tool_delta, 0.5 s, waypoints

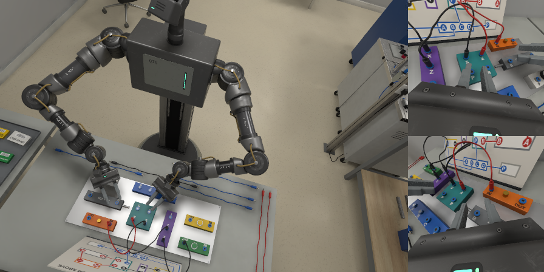R -223 1081 343, 42 51 -75, -87 0 -49, 39. L -60 1080 323, -57 55 -60, -74 -3 67, 22. Base. Camera 1986, 13 83 54, 99 -16 0

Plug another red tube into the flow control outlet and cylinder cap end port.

R458355406515500492500 L412391378505445480499 B500500500
